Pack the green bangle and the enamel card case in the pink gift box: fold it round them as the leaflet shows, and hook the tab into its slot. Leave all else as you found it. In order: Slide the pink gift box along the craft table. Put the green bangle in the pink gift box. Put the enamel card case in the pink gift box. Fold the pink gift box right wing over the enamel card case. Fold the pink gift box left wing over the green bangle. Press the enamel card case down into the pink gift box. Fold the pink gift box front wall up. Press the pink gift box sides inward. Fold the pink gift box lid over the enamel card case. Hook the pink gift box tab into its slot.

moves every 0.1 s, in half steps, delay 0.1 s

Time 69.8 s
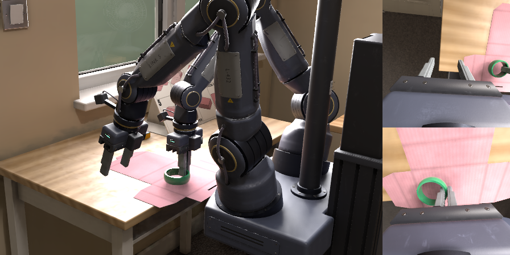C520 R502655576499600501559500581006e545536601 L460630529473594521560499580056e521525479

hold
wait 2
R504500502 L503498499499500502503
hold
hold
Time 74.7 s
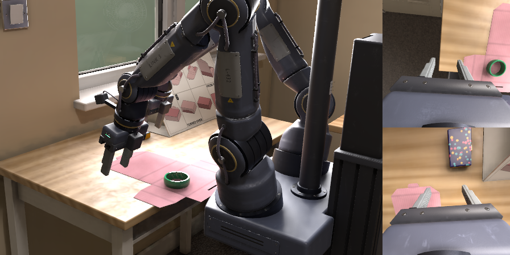C520 R471644641473594520559500581078e549540622 L460630529473594521560500580055e521525479

R471492572507500509500
R474492563505500509503
R477494557505500509500
R479496546504500506500e495520522
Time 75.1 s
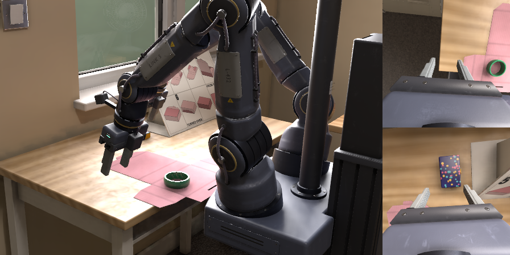C520 R464642655468592524559500581086e548545627 L460630529473594521560500580055e521525479

R487496527503500503500
hold
hold
hold
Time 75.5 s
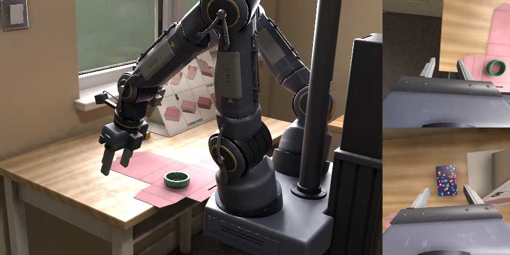C520 R462642660466591525559500581086e547547630 L460630529473594521560500580055e521525479

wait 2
R498512504
R495524507500500500503
R491538511
R488542513
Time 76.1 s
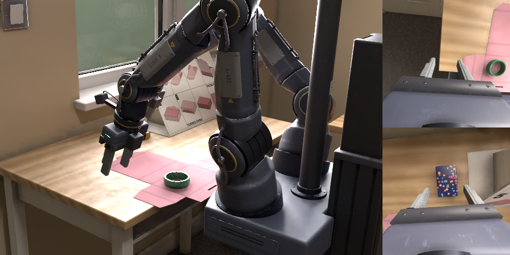C520 R461644661466590525559500581086e546549630 L460630529473594521560500580055e521525479

R488544513
R488542513499500502503
R490536513499500502495
R492528510
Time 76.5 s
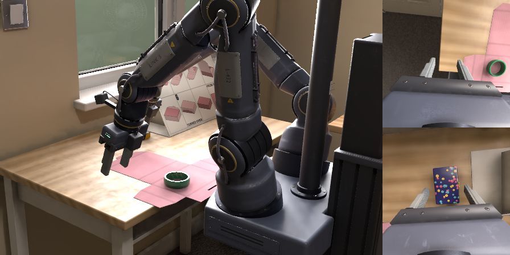C520 R458653663466591525559500581089e541555632 L460630529473594521560500580055e521525479

R495516507502500501500
R499504502502500501505
hold
R503498499500500500493
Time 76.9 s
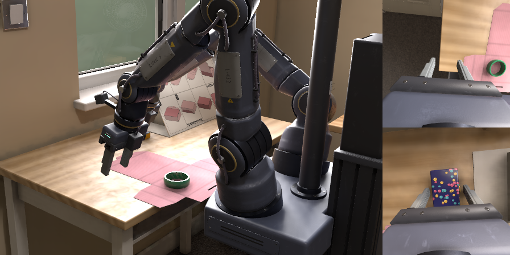C520 R457657665465590526559500581084e539558633 L460630529473594521560500580055e521525479

hold
R501498498500500500493
R501498498
R503498499500500500493
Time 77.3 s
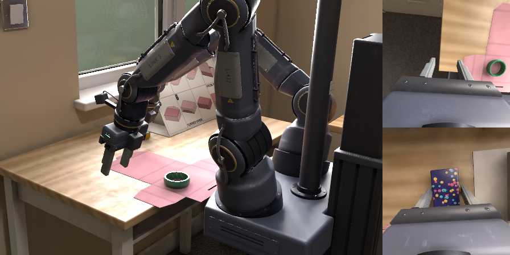C520 R457657665465590526559500581070e539558633 L460630529473594521560500580055e521525479

hold
R502500501
hold
R502500501500500500493
R503500499500500500504
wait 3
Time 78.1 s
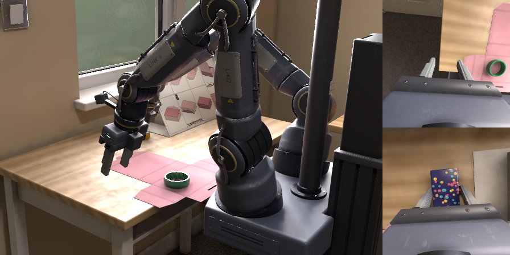C520 R457657665466590526559500581068e539558633 L460630529473594521560500580055e521525479

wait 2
R503492497
R505484493
R505474489
R506470490
R506470490
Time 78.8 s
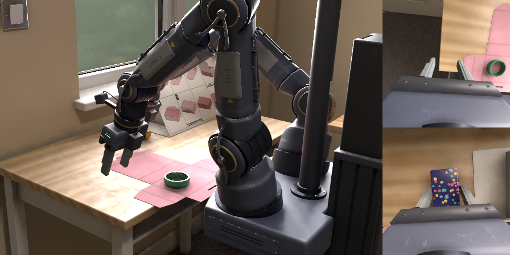C520 R458655664466590526559500581068e540556632 L460630529473594521560500580055e521525479

R509478489
R513486479
R522494468
R527496459
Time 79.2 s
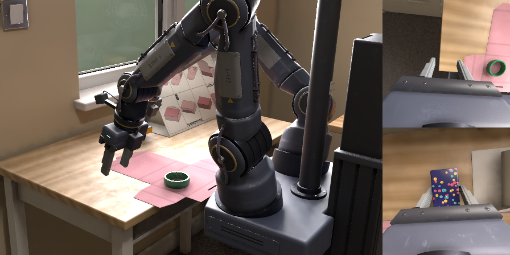C520 R459651661466590526559500581068e542552630 L460630529473594521560500580055e521525479

R534496453
R538496449
R543498442
R545500438e514468465
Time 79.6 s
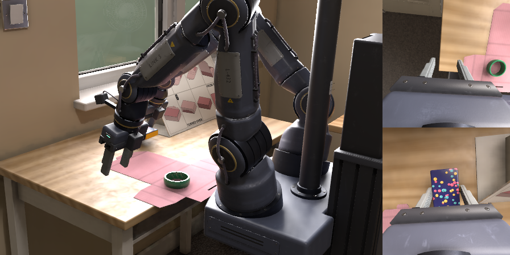C520 R466650652465590526559500581068e544546625 L460630529473594521560500580055e521525479

R546500435
R548498431
R551496428
R554498427
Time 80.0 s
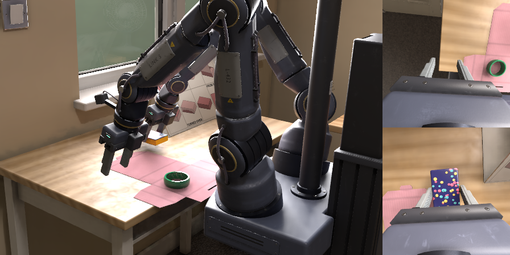C520 R475650638465590526559500581068e547539616 L460630529473594521560500580055e521525479

R554498425
R554500425
R555500423
R556500426
